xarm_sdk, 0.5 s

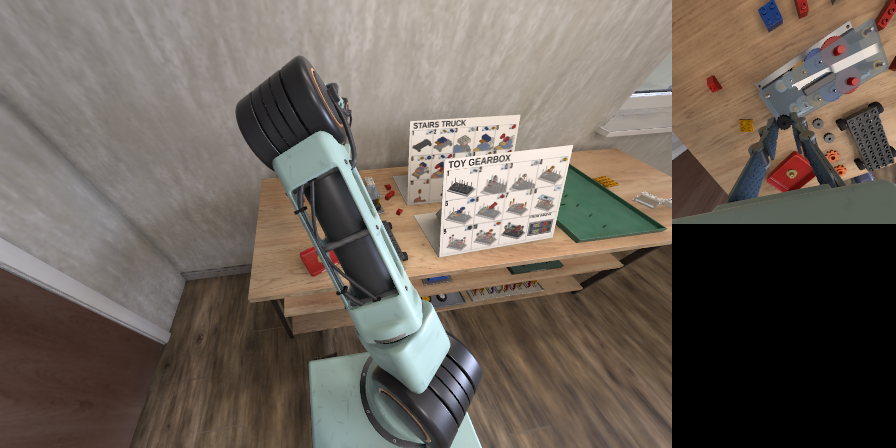R 572 52 100, 1 0 -100, -18 -98 -1, 23. Base. Head -8 48. Camera -2 124 605, 66 -9 -74, -14 -99 0
arm.set_servo_cartesian([572.2, 51.8, 99.8, -179.7, -0.2, -10.2])
arm.set_gripper_position(142)
base.move(0.0, 0.0, 0.0)
head.move(-7.9, 47.9)

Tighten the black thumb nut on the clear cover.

arm.set_servo_cartesian([572.2, 51.8, 98.8, -180.2, -0.3, -14.2])
arm.set_gripper_position(59)
head.move(-7.8, 47.8)
